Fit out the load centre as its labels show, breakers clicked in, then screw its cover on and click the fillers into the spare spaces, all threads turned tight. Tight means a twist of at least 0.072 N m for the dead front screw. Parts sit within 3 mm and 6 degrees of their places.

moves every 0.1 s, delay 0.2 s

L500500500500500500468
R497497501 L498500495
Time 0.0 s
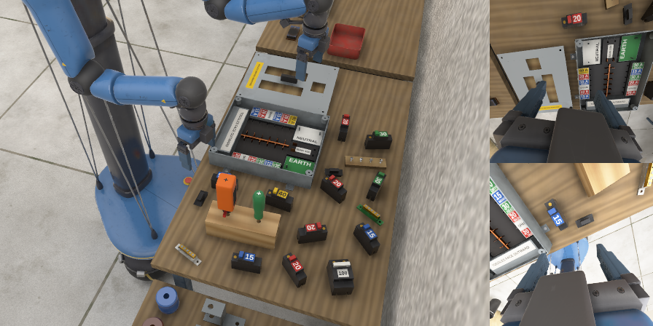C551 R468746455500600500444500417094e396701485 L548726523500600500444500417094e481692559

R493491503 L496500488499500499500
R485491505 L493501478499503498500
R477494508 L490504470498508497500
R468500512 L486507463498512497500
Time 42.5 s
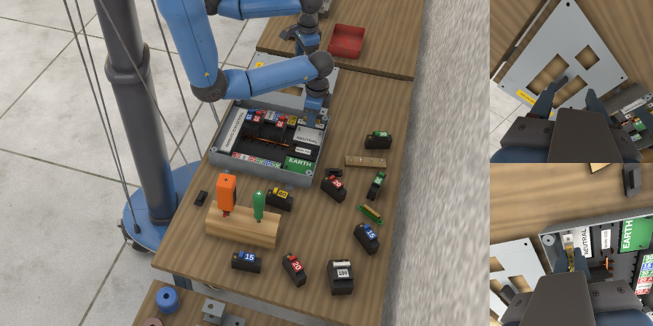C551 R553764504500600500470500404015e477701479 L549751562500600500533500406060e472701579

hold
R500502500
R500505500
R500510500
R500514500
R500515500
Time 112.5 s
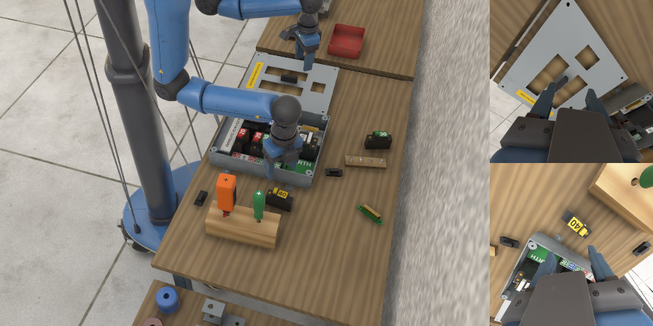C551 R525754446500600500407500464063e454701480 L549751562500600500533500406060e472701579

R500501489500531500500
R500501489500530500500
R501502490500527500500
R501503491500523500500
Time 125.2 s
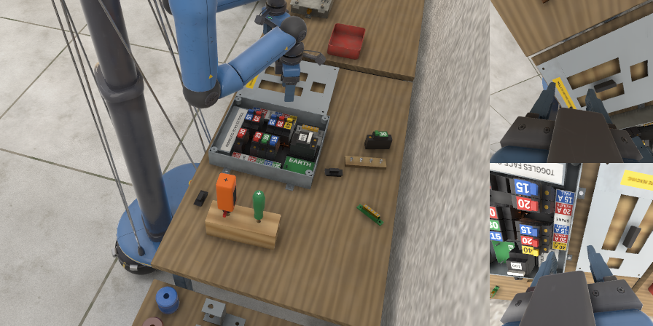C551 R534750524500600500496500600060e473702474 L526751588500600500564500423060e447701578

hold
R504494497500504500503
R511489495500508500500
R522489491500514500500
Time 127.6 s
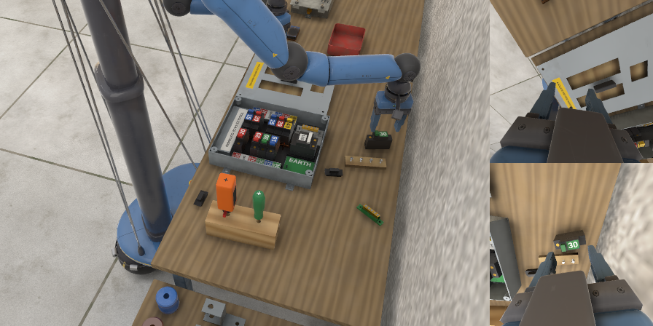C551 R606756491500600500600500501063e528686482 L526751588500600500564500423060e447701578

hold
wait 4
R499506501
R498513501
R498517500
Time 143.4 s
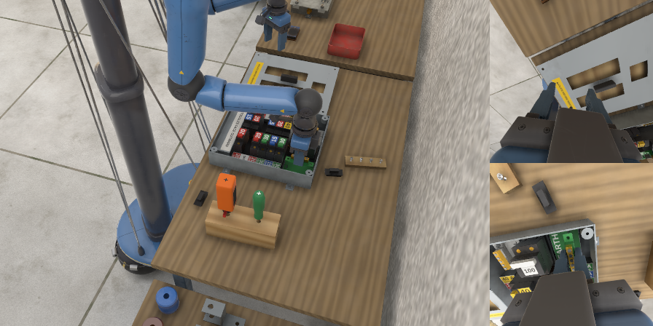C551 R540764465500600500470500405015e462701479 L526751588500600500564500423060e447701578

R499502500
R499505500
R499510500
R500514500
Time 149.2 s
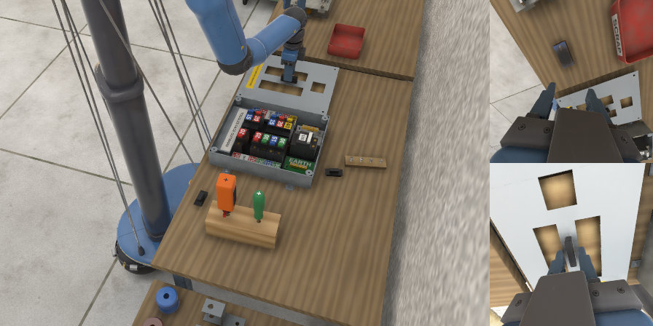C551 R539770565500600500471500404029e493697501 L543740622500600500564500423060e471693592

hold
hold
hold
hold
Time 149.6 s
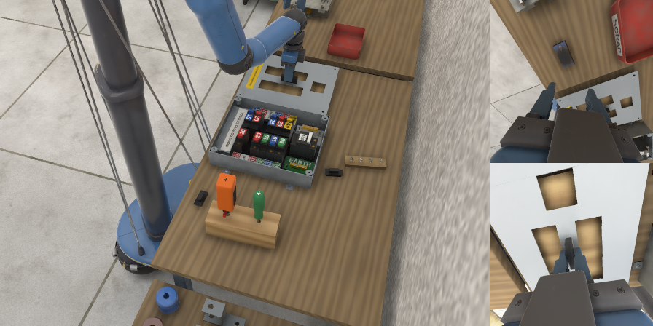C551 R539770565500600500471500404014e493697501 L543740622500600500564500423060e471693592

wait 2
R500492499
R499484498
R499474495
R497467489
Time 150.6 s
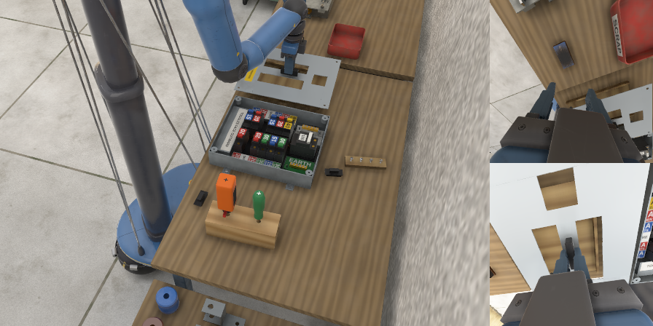C551 R537754555500600500471500404014e488700492 L544740622500600500564500423060e471693592

R489492452
R489495452500501499500
R488496452
R487497452
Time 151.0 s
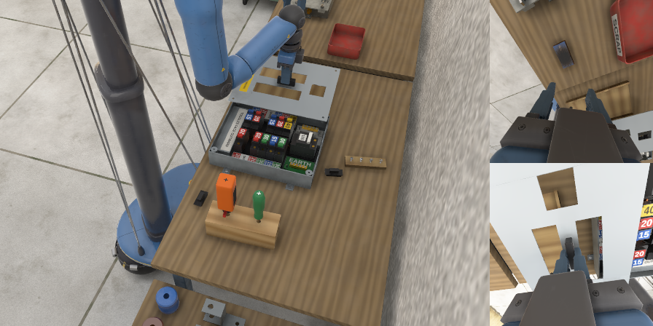C551 R533750534500600501471501404014e477702477 L544740622500600500564500423060e471693592

R487497452
R487498452
R486499454
R486500457499501500500
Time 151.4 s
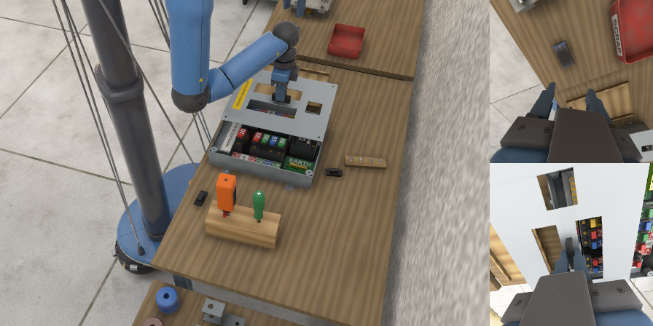C551 R527750513500600501471501404014e462701467 L544740622500600500564500423060e471693592

R488500463
R490500471
R493500480
R496500487
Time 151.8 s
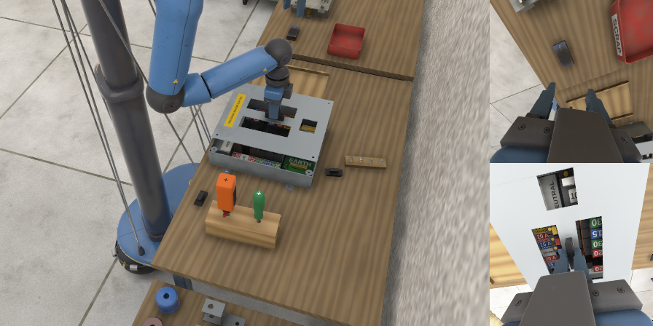C551 R522750496500600501470501404014e448697465 L543740622500600500564500423060e471693592

R498499494
hold
hold
hold
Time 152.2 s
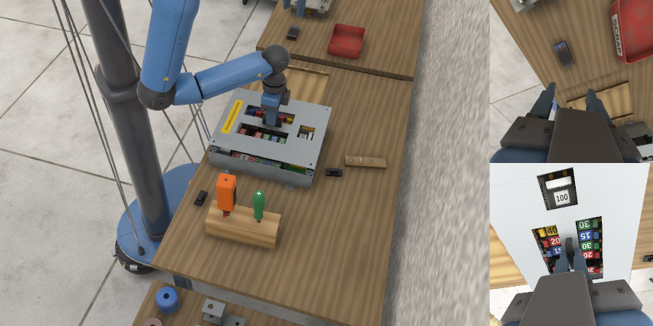C551 R521751493500600500470500405014e445696466 L544740622500600500564500423060e471693592

hold
R499501499
R499505499
R499507500
R499507500500500501500
R500507500
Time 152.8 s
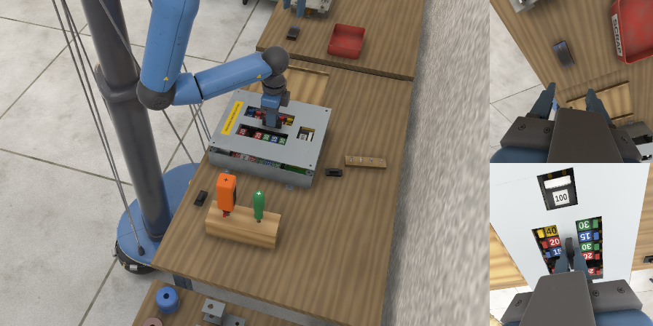C551 R521753493500600500470500405014e445696466 L544740622500600500564500423060e471693592

R500506500
R500506500
R500506500
R500504500
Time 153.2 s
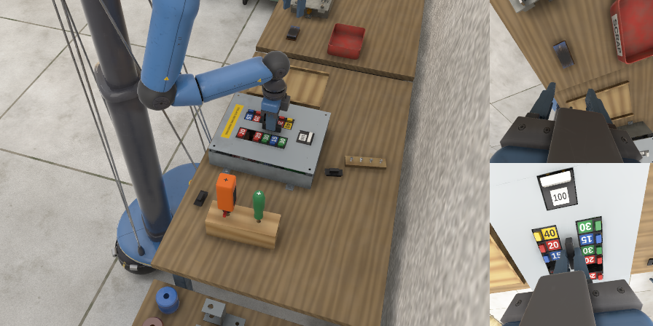C551 R520757492499600500470500405014e445696466 L544740622500600500564500423060e471693592

R499502500
R500501500
hold
R499500500
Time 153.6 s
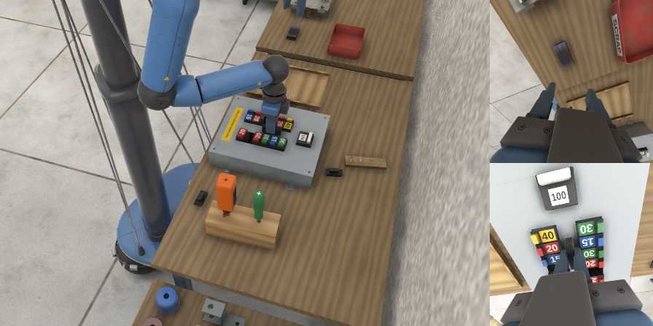C551 R521759492500600500470500405014e445696466 L544740622500600500564500423060e471693592

hold
hold
R499502500500500500516
hold
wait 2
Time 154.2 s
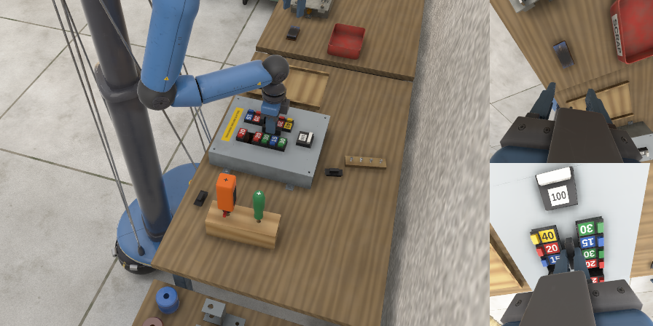C551 R521759492500600500470500405014e445696466 L543740622500600500564500423060e471693591

hold
hold
R500495500
R501487500
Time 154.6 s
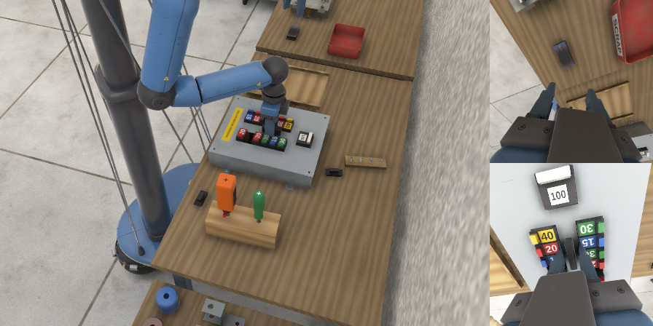C551 R520760493500600500470500405030e445696466 L543740622500600500564500423060e471693592

R508483498500499500494
R521483495500496500500
R534488492500494500500
R544496490500493500500
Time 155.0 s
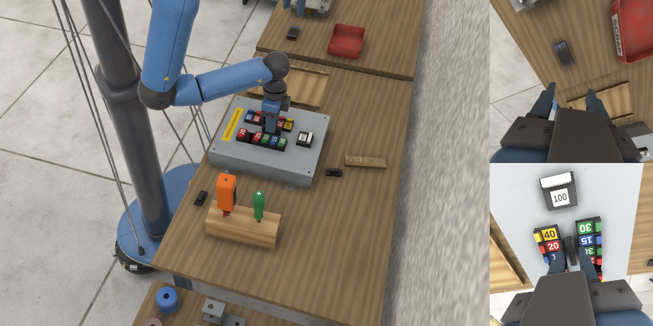C551 R523754492500600500472500404030e448698469 L543740622500600500564500423060e471693592

R550503489500491500500
R551507488499490500500
R550508487499491500500
R550509488500490499500
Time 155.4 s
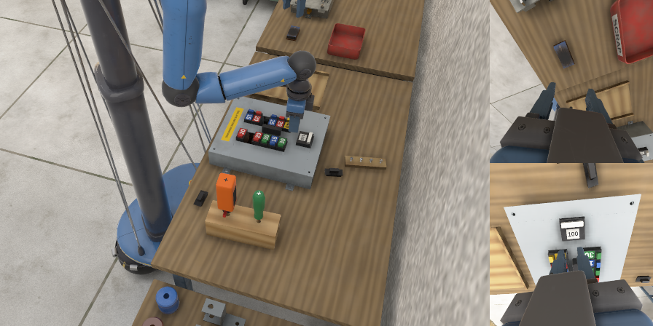C551 R543753488500600501484501401024e467702476 L543740622500600500564500423060e471693592

R550509488500490499500
R550509488500490500500
R550509488500490500500
R550509488499490499500
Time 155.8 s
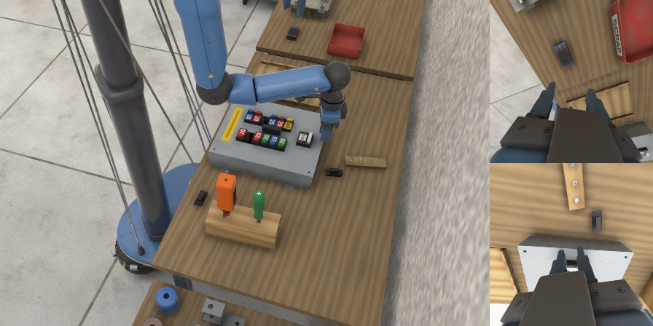C551 R566758482499600501499501400024e489701477 L543740622500600500564500423060e471693591

R550509489499491499500
R549508489500492499500
R544506490500493499500
R536505491500494499500
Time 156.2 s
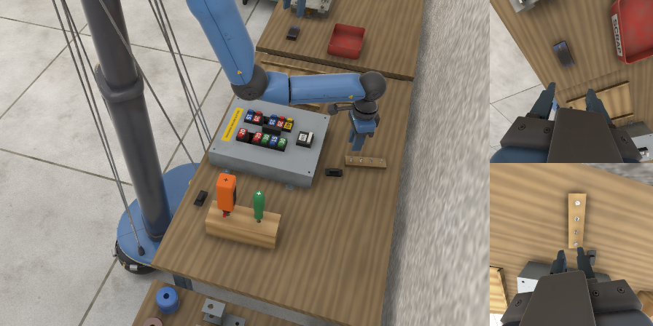C551 R588762477499600500514500401024e512695477 L544740622500600500564500423060e471693591

R527505493500496499500
R518506496
R509505498
R503502500
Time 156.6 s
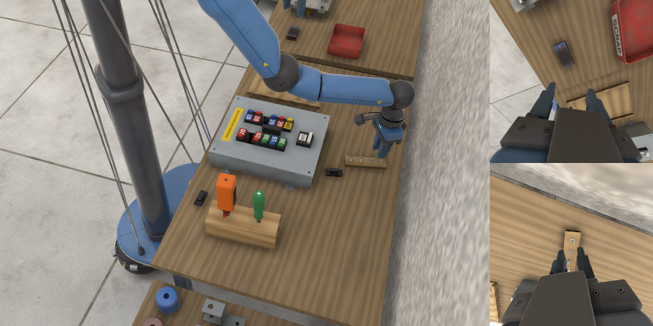C551 R603765473500600500521500402024e527687475 L544740622500600500564500423060e471693591

hold
hold
hold
hold
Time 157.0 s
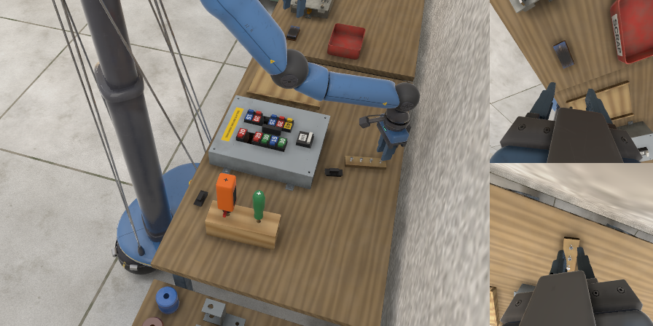C551 R605766473500600500521500402024e528686475 L543740622500600500564500423060e471693592

R500505500
R499510500500499500500
R499513500
R500515500
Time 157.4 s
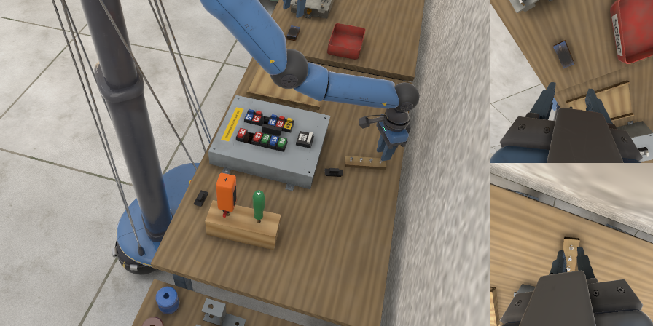C551 R605768473500600500521500402024e528686475 L543740622500600500564500423060e471693592

R500512500
R500508500500500500476
R500505500
hold
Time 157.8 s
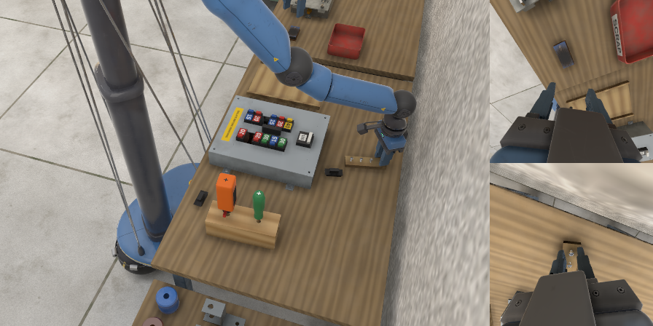C551 R604773473500600500522500402024e531684475 L544740622500600500564500423060e471693592

R500500500
hold
hold
hold
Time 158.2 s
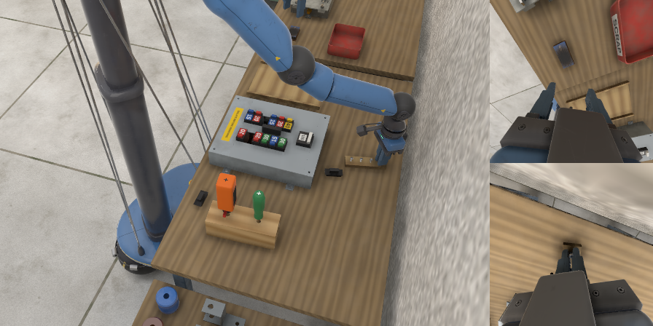C551 R605774473500600500522500402008e532683475 L543740622500600500564500423060e471693592

hold
R499492500
R498483500
R490478497
R478477493
R465480488
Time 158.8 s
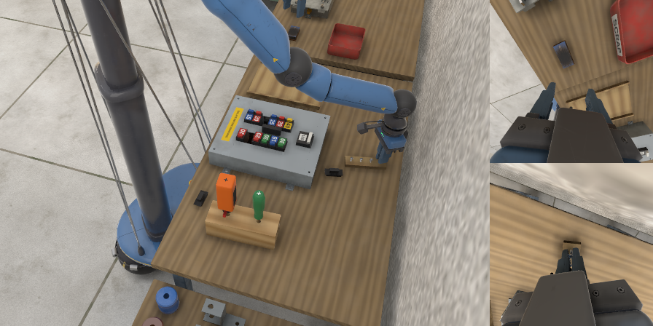C551 R604770473500600500522500402008e526687475 L544740622500600500564500423060e471693592

R455483485
R451485484
R450486483
R450486483
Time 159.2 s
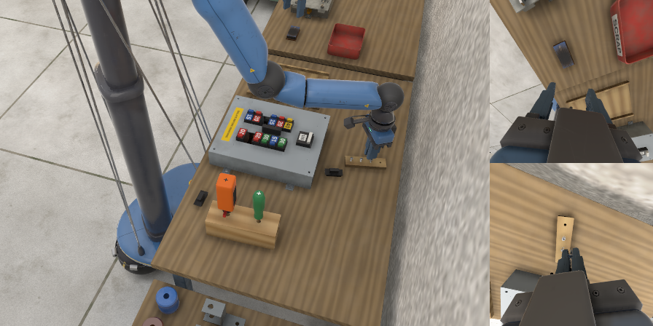C551 R588761468501600500522500402008e505697474 L543740622500600500564500423060e471693592

R451485484
R451487484
R452490484
R458495485
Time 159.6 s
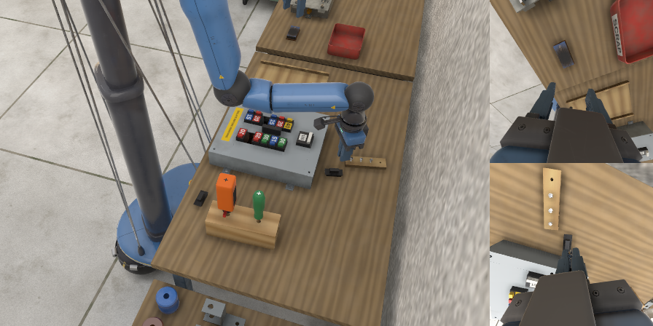C551 R566754460501600500522500402008e485702475 L543740622500600500564500423060e471693592

R465501488
R476505492
R487507495 L500500500
R494505498
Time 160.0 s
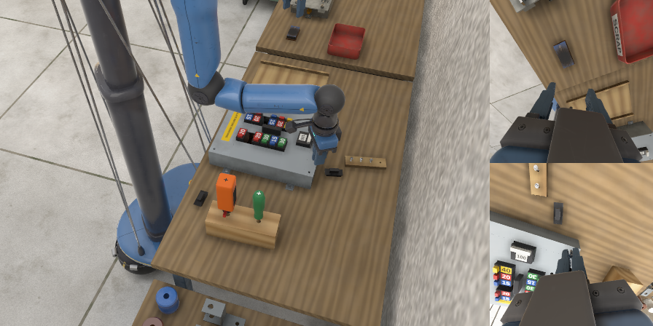C551 R549753455500600501522500402008e472702478 L543740622500600500564500423060e471693592

hold
hold
hold
hold
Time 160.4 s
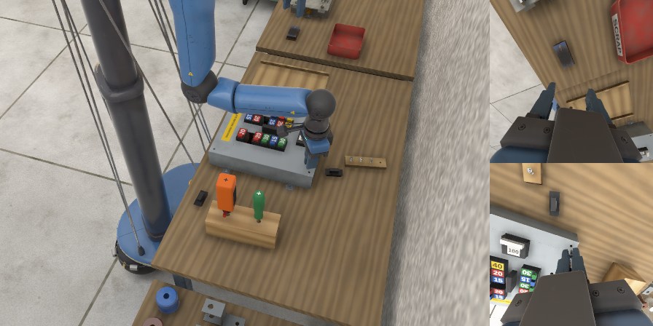C551 R547754454500600500522500402008e471702478 L543740622500600500564500423060e471693592

R501502500
R501505500500501500500
R501508500
R500510500
R500510500
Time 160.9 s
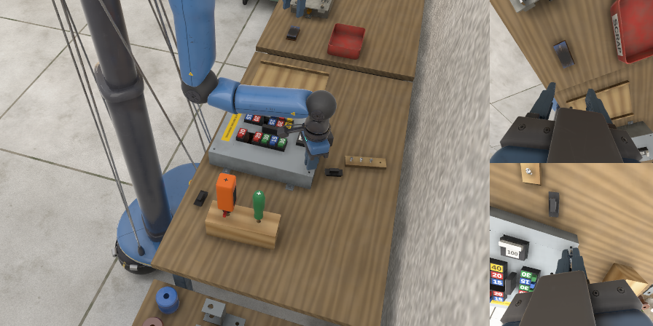C551 R547757454500600500521500402008e471702478 L543740622500600500564500423060e471693591

R500508499
R499504500
R499503500
hold
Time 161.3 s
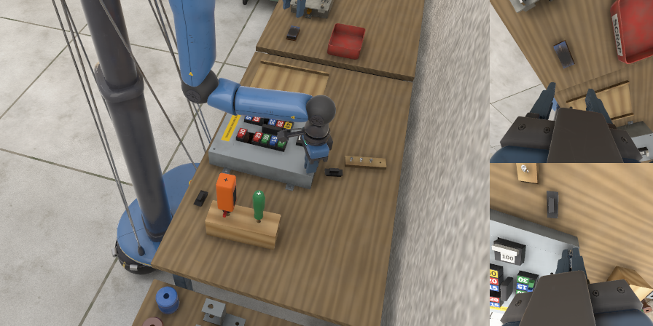C551 R547759454500600500521500402008e471702478 L543740622500600500564500423060e471693592

hold
R499501500
R499500501
R498500500
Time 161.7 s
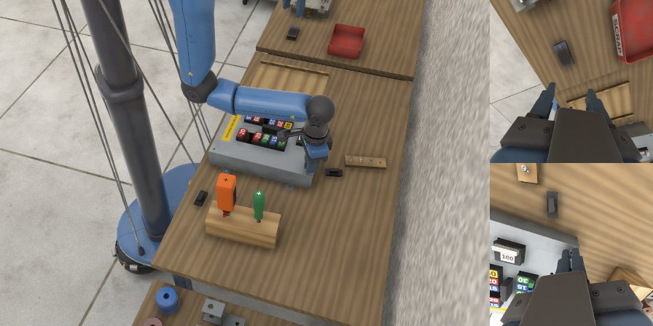C551 R547759454500600500521500402008e471702478 L543740622500600500564500423060e471693591

hold
R499500498
R500500498
R501500498
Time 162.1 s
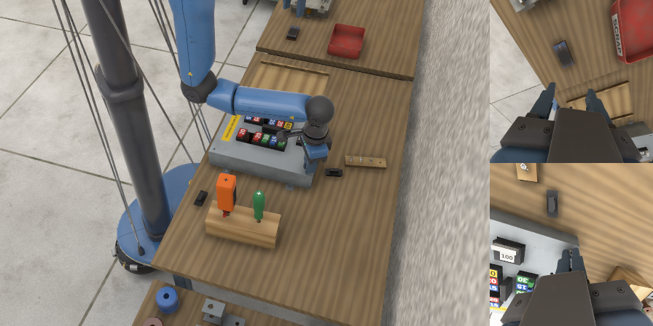C551 R547760454500600500521500402008e471702479 L543740622500600500564500423060e471693592

R502499498
R503499499499500500500
R503500500
R502500501
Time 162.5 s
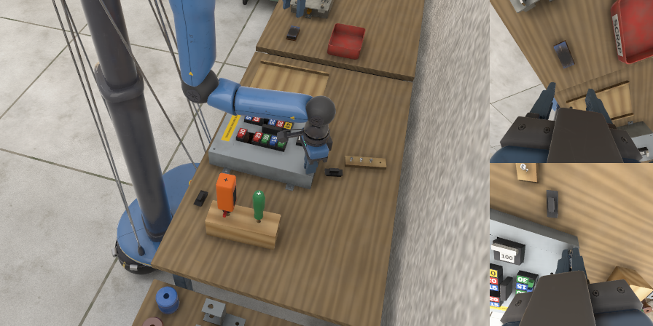C551 R547760454499600500521500402008e471702478 L543740622500600500564500423060e471693592

R501500502
R499499501
hold
R498500500
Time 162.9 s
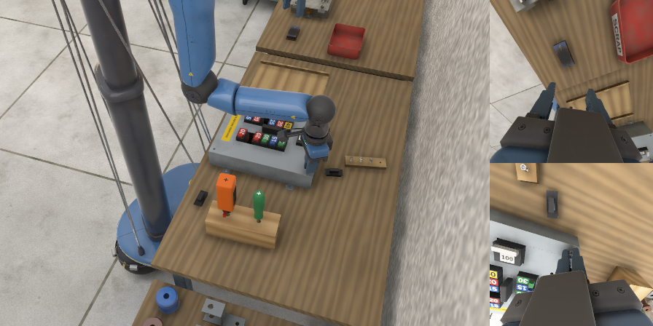C551 R547760454500600500521500402008e471702478 L543740622500600500564500423060e471693591

R498500499
R499501498
R500501499
R501501500
